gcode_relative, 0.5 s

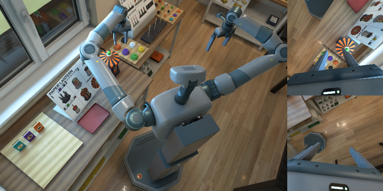R 361 -484 475, 0 0 -100, 0 -100 0, 128. L 689 73 382, -1 0 -100, 15 99 0, 62. Base. Camera -291 456 1490, 42 -28 -87, -41 -91 9

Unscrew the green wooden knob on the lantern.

T2 G91 G1 X45.4 Y52.5 Z-74.6 A-0.3 B-0.2 C-4.2 S40.0
